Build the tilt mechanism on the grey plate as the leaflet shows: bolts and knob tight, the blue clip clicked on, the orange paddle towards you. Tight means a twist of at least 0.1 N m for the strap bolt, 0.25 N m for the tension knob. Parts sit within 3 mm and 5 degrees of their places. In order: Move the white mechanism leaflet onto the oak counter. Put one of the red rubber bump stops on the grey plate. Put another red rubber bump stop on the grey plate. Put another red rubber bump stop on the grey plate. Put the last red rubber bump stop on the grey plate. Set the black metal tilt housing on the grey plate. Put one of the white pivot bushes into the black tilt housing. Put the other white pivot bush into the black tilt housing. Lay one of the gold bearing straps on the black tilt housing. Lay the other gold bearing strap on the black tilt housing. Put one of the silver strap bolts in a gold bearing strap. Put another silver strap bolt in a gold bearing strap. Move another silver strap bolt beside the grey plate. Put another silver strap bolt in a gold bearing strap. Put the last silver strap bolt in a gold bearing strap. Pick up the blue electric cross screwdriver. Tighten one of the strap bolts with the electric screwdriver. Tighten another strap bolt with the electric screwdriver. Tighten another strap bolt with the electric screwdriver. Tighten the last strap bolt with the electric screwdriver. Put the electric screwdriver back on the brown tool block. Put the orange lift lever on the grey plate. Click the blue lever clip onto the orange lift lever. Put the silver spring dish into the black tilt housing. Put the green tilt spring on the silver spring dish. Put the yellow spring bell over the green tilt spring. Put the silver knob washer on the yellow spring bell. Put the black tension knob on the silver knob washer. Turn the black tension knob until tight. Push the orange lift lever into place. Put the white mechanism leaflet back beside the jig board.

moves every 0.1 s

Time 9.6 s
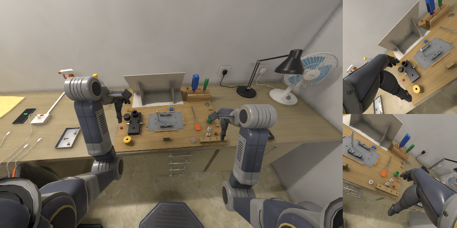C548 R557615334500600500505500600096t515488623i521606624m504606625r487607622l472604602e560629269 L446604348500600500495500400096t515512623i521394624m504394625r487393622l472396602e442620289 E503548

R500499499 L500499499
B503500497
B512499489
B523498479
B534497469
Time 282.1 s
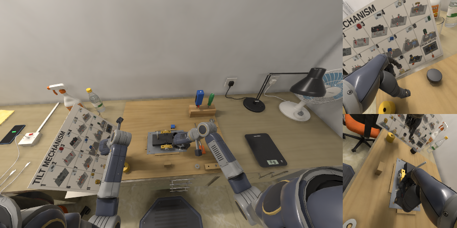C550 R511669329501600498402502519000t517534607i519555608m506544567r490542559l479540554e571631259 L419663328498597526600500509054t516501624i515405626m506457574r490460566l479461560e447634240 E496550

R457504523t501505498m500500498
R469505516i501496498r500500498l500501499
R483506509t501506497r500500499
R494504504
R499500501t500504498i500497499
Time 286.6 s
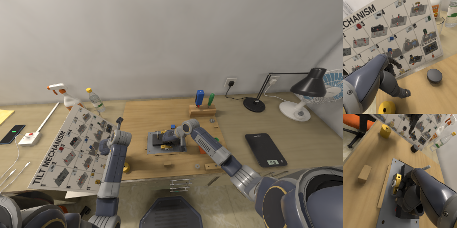C550 R499676335507600500402507519000t517535607i519555609m507544568r490541560l479540554e572626275 L419663327498597526600500509054t516501624i515405626m506457574r490460566l479461560e447634240 E496550

Rt500499500i500501500
Rt500497500i500503500
Rt500496500i500504499
Rt500492501i499509499m500500502r500500502l500500501
Rt500496500r500499503l500499502
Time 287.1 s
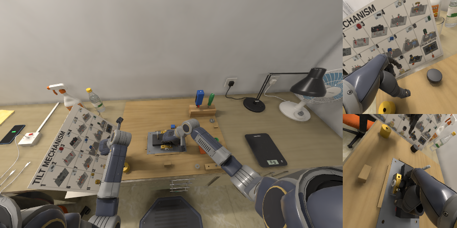C550 R500676335507600500402507519010t517529607i518562608m507544569r490541561l479540555e571626275 L419663327498597526600500509054t516501624i515405626m506457574r490460566l479461560e447634240 E496550

Rm500499505r500498503l500499503
Rr500499503
Rm500500503l500500502
R501497499m500500502r500500502l500500502
R502492499r500500502
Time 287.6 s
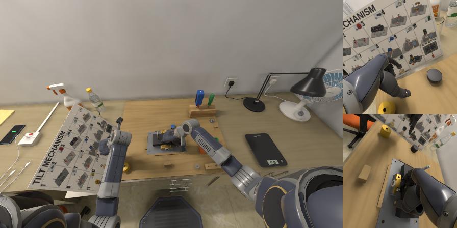C550 R500675335507600500402507519011t517529607i518565608m507543574r490540565l478539559e572626275 L419663327498597526600500509054t516501624i515405626m506457574r490460566l479461560e447634240 E496550

R504487497500499500500
R512481494500498500500
R523478489500497500500
R535485484500495501500
R542495481500494502500
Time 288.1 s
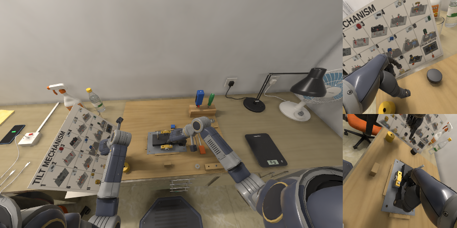C550 R512667330506600501401506513011t517529607i518565608m507543574r490540566l478539559e574628268 L419663327498597526600500509054t516501624i515405626m506457574r490460566l479461560e447634240 E496550

R546501479499495501500e502507465
R547503478499495501500e498506466
R547504478499494501500
R547505478499494501500
R547504478499494501500
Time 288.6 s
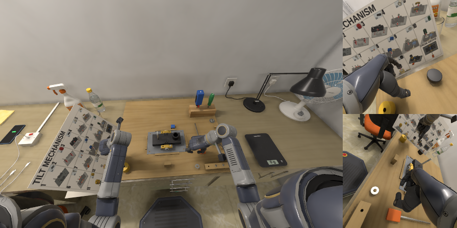C550 R537668320503600501400503504011t517529607i518565608m507543574r490540566l478539559e571632250 L419663328498597526600500509054t516501624i515405626m506457574r490460566l479461560e447634240 E496550

R547504478499494501500
R547505478499494501500
R546505479499495501500
R543506480499495501500e508498493
R537508483499495500500e512497494
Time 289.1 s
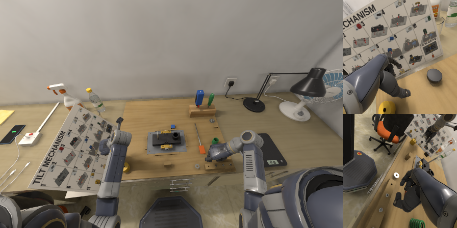C550 R561671309500600501400500494011t517529607i518565608m507543574r490540566l478539559e568632243 L419663328498597526600500509054t516501624i515405626m506457574r490460566l479461560e447634240 E496550

R524509488e508498496
R511508494500499500500
R503505497500499500500
hold
hold
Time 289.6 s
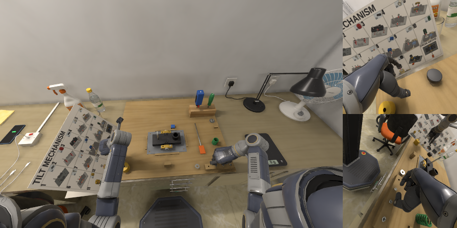C550 R566674307500600501400500492011t517529607i518565608m507543574r490540566l478539559e570632242 L419663328498597526600500509054t516501624i515405626m506457574r490460566l479461560e447634240 E496550

hold
R496507499
R493514499499501500500
R495515499
R498513499
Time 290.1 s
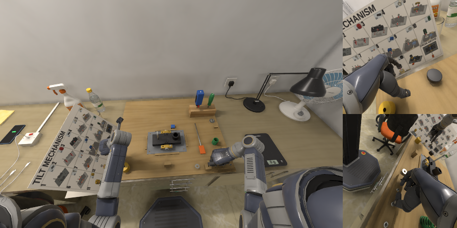C550 R564680307500600499400500493011t517529607i518565608m507543574r490540566l478539559e568632242 L419663328498597526600500509054t516501624i515405626m506457574r490460566l479461560e447634240 E496550

R499508499
hold
hold
hold
hold
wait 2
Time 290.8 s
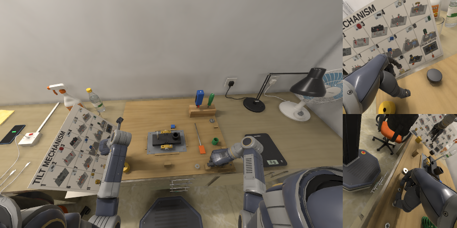C550 R564681307500600500400500493011t517529607i518565608m507543574r490540566l478539559e567633242 L419663328498597526600500509054t516501624i515405626m506457574r490460566l479461560e447634240 E496550

hold
Rt500505500i500495500
hold
Ri500495500
Ri500495500
Rt500501500i500495500
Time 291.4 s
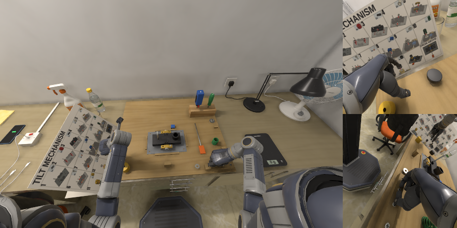C550 R564681307500600500400500493003t517534607i518560608m507543574r490540566l478539559e567633242 L419663328498597526600500509054t516501624i515405626m506457574r490460566l479461560e447634240 E496550

Rt500502500i500495500
Rt501503500i501495500
Rt500501500i500497500
Rt500501498i500498498m500500499r500501499
R500499500t501503497i501496497m500500497r500500497l501500497
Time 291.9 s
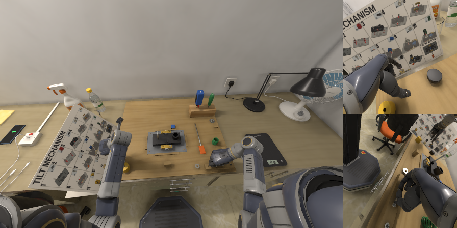C550 R564681307500600500400500493000t517535606i519555608m507543574r490540565l478539559e567633242 L419663328498597526600500509054t516501624i515405626m506457574r490460566l479461560e447634240 E496550

R500497500
R500493499t501504498i501496498m500500497r500500497
R497487500m500500497r500500497l501501498
R491481502501502500500m500500497r500500497l500501498
R480481506500504500500m500500497r500500497l500500498
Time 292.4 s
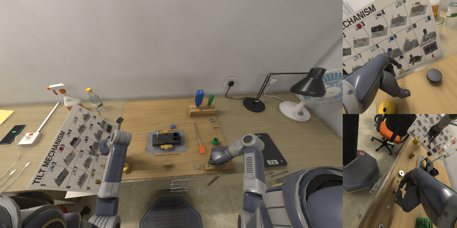C550 R561674308500600500400500495000t518535606i519555608m507543569r490540561l479540555e567633242 L419663328498597526600500509054t516501624i515405626m506457574r490460566l479461560e447634240 E496550

R466486511500506500500m500500497l500500498
R456491515500508500500
R451492517500509500500m500501498r500501499l500501499
R450493517500510500500
R451493517501510500500e505500506
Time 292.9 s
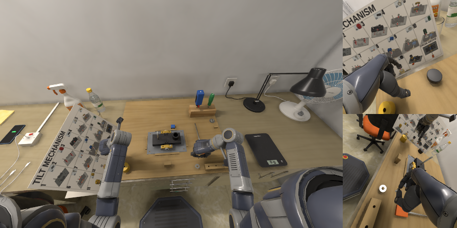C550 R537670317500600499401500511000t518535606i519555608m507544565r490541559l478540553e562634244 L419663328498597526600500509054t516501624i515405626m506457574r490460566l479461560e447634240 E496550

R451493517501510500500m500500499r500501499l500501499
R451493518501510500500
R451493518501509500500
R451493518501509501500
R451493518501510501500
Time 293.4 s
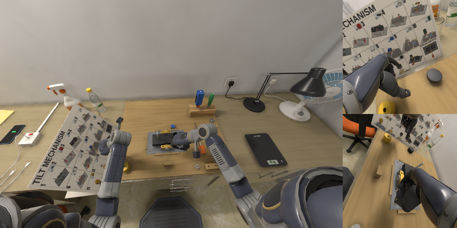C550 R510666327501600499404501528000t518535606i519555608m507544565r490541558l478541552e571632256 L419663328498597526600500509054t516501624i515405626m506457574r490460566l479461560e447634240 E496550

R451493518501510501500
R454499517501510501500
R460508515501509501500
R471515511502507501500
R484516506502505500500
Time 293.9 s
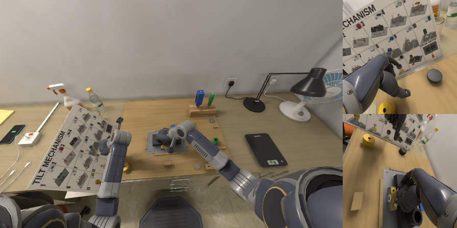C550 R489669334500600499409501542000t518535606i519555608m507544565r490541558l478541552e569628272 L419663327498597526600500509054t516501624i515405626m506457574r490460566l479461560e447634240 E496550

R494512502501503500500
R499506501
hold
hold
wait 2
R501502499
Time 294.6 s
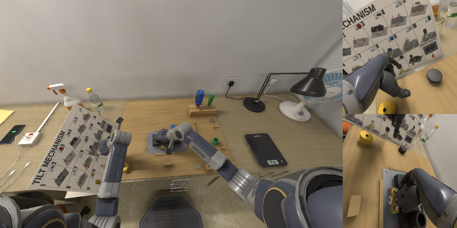C550 R488672335500600500410500544000t518535606i519555608m507544565r490541558l478541552e568628273 L419663327498597526600500509054t516501624i515405626m506457574r490460566l479461560e447634240 E496550

R501505499
R501505499
R501504499
R500503499
R500501499
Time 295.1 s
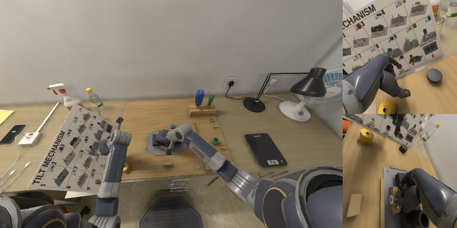C550 R488674335500600500410500544000t518535606i519555608m507544565r490541558l478541552e568628272 L419663327498597526600500509054t516501624i515405626m506457574r490460566l479461560e447634240 E496550

hold
hold
R500502499
R500504499
R500503499
hold
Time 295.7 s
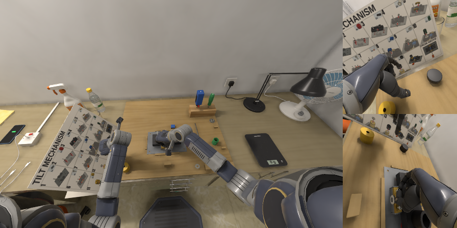C550 R488676335500600500410500543000t518535606i519555608m507544565r490541558l478541552e568628272 L419663327498597526600500509054t516501624i515405626m506457574r490460566l479461560e447634240 E496550

hold
Rt500503499r500501499
Rt500501500i500499500r500501500
Rt500499500i500501500r500499500
Rt500498500i500503500r500499500
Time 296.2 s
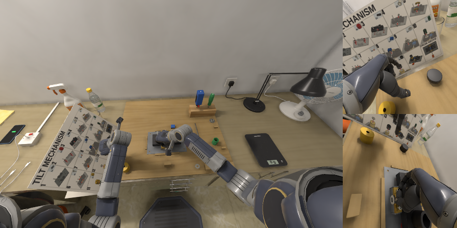C550 R488676335500600500410500544001t518534606i519555608m507544565r490541558l478541552e568629272 L419663327498597526600500509054t516501624i515405626m506457574r490460566l479461560e447634240 E496550

Rt500496500i500504500
Rt500493501i499509500m500499504r500500503l500498502
Rt500496500m500500506r500499504l500499504
Ri499505500m500500506
Rm500500505l500500502
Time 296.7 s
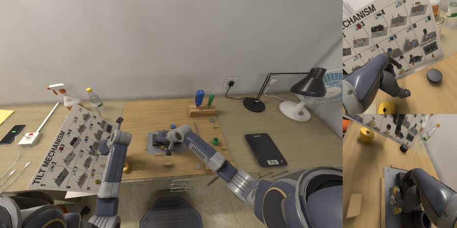C550 R488676335500600500410500544011t518528606i518565608m507544571r491540561l478540556e568629272 L419663327498597526600500509054t516501624i515405626m506457574r490460566l479461560e447634240 E496550

R501499499m500500504r500500502l500500502
R501498499
R503495498r500500502e504498502
R507491497500499500500r500500502l501500501
R520490494500498500500r499500503l501499502
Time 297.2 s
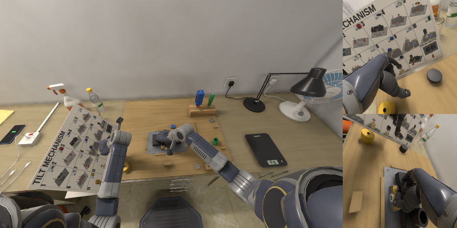C550 R491673334500600500410500543011t518529606i518565608m507544574r491540564l478540558e569628271 L419663327498597526600500509054t516501624i515405626m506457574r490460566l479461560e447634240 E496550

R533492489500497500500l500500501
R544495485500496500500l500499501
R550498482500496500500
R552500482499496500500
R552500482499495499500
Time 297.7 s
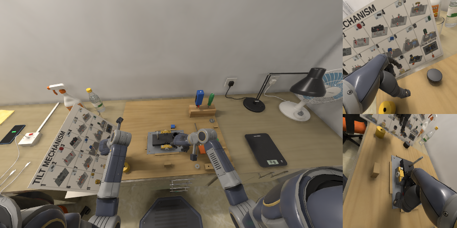C550 R515671327499600500407499537011t518528606i518565608m507544574r490540566l478539559e564633250 L419663328498597526600500509054t516501624i515405626m506457574r490460566l479461560e447634240 E496550

R552499483499495499500
R552499482499495499500
R553500482499495499500
R553500482500495500500
R553499482500495500500
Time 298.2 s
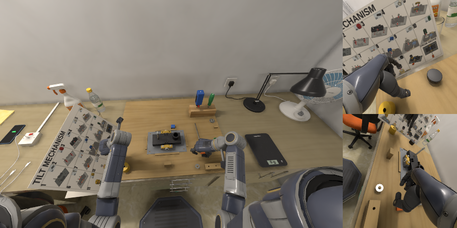C550 R544671318499600501404499529011t518528606i518565608m507544574r490540566l478539559e550634242 L419663328498597526600500509054t516501624i515405626m506457574r490460566l479461560e447634240 E496550

R553499482499495499500
R553500482499495499500
R552500483499495500500
R548502484499495500500e530498501
R542504486500496499500e527497499
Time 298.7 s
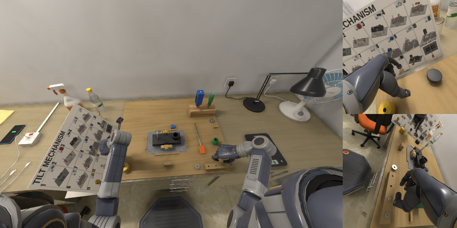C550 R571672309499600500402499520011t518528606i518565608m507544574r490540566l478539559e560634244 L419663328498597526600500509054t516501624i515405626m506457574r490460566l479461560e447634240 E496550

R528506490500498499500
R513506494
R504504498
hold
R499500499500499500500
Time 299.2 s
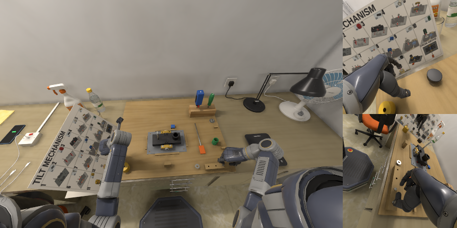C550 R577674308500600500402500519011t518528606i518565608m507544574r490540566l478539559e564633243 L419664328498597526600500509054t516501624i515405626m506457574r490460566l479461560e447634240 E496550

hold
R500499499500500500500
R499500499
R496507500
R493513501
R494515500499501500500e491502502
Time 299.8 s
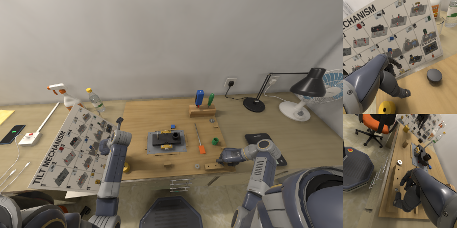C550 R575677308500600500402500518011t518528606i518565608m507544574r490540566l478539559e563633243 L419663328498597526600500509054t516501624i515405626m506457574r490460566l479461560e447634240 E496550

R498514500
R499508499
R500502499
hold
hold
Rt499505500i500495500
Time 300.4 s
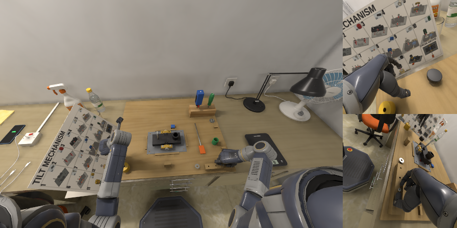C550 R574681308500600499402500519011t518528606i518565608m507544574r490540566l478539559e561634244 L419663328498597526600500509054t516501624i515405626m506457574r490460566l479461560e447634240 E496550

hold
Rt500504500i501495500
Rt501502500i501495500
Rt500502500i500495500
Rt500502500i500495500
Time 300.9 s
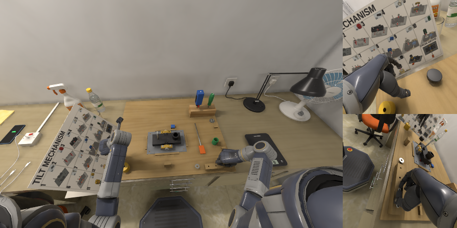C550 R574681308500600499402500519002t518534607i519557608m507544574r490540566l478539559e561634244 L419663328498597526600500509054t516501624i515405626m506457574r490460566l479461560e447634240 E496550

Rt500503500i501495500
Rt500500499i500498499
Rt501502498i501497497m500500498r500500498l501500498
Ri500496497m500500497r500500497
Rt500504498i501495498m500500497l501500497
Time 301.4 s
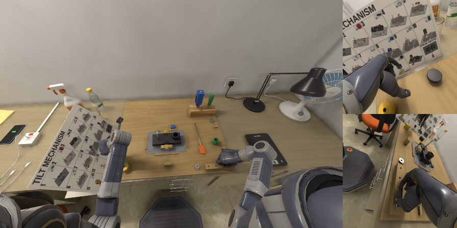C550 R574681308500600499402500519000t518534606i519555608m507544572r490540564l479539558e561634244 L419663328498597526600500509054t516501624i515405626m506457574r490460566l479461560e447634240 E496550

R500499499t500503499i501497499m500500497r500500497
R500496499t500502499m500500497r500500497l500501498
R500492499m500500497r500501498
R498487501l500501499
R494482504r500501499
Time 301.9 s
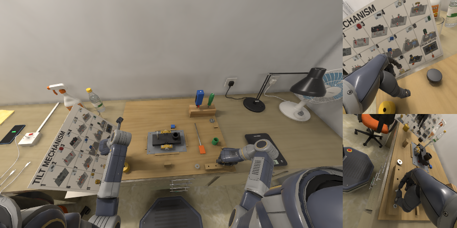C550 R574676308500600499402500519000t518534606i519555608m507544568r490540561l478540555e561634244 L419663328498597526600500509054t516501624i515405626m506457574r490460566l479461560e447634240 E496550

R484480510
R473483518
R464487524
R460488526
R459488527501500500500
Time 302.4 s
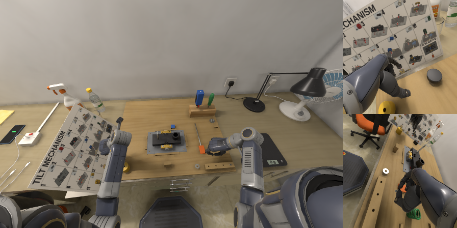C550 R557668320500600499402500519000t518534606i519555608m507544568r490541561l478540555e566633247 L419663328498597526600500509054t516501624i515405626m506457574r490460566l479461560e447634240 E496550

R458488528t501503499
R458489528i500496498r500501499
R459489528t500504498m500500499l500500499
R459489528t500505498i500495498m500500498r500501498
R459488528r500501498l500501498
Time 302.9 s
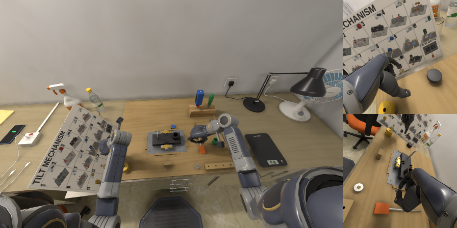C550 R534662336501600499402501519000t518534607i519555608m507544566r490542559l478540554e575630260 L419663328498597526600500509054t516501624i515405626m506457574r490460566l479461560e447634240 E496550

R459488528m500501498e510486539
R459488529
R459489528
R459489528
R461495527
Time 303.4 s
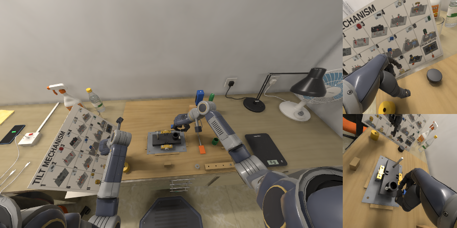C550 R512657351500600499402501519000t518538605i519551607m507545565r490542558l478541553e576621283 L419663327498597526600500509054t516501624i515405626m506457574r490460566l479461560e447634240 E496550

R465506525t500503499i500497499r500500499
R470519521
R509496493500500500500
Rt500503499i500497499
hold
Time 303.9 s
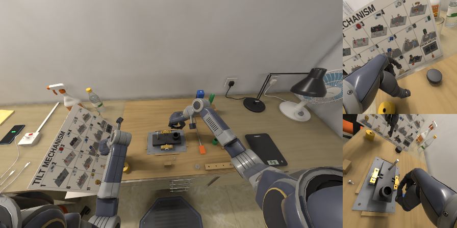C550 R508657353500600499402500519000t518539605i519550607m507545565r490542557l478541552e573619288 L419663327498597526600500509054t516501624i515405626m506457574r490460566l479461560e447634240 E496550

hold
Ri501497498
R502500498
R509501493t500499500i500503499m499500502r500499502l501500501
R519503486t500493501i499511501m499500506r500499504l501498505
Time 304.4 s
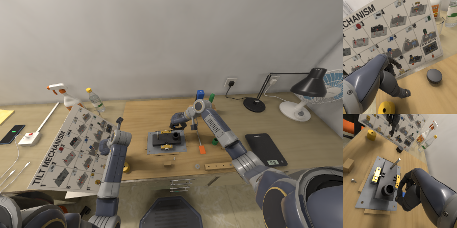C550 R511658351500600499402501519000t518538605i520552607m506545566r490542558l479541553e574620286 L419664327498597526600500509054t516501624i515405626m506457574r490460566l479461560e447634240 E496550

R531505478t500490502i498514501r500499507l500499504
R539508472i498511501m500500504r500499506
R541508471t500496500m500500502r500499504l500500502
R542508471m500500502r500500502e503512462
R542509470m500500502r500500501
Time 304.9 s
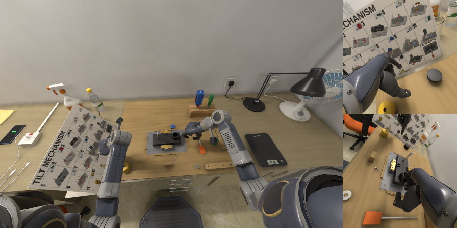C550 R532662337500600499402500519011t517529606i518565608m506545572r490540566l478540558e577628267 L419663327498597526600500509054t516501624i515405626m506457574r490460566l479461560e447634240 E496550

R542509470l500500501
R542508470500499499500m500500501
R543508470m500499501
R543509470
R542509470m500499501l501499501
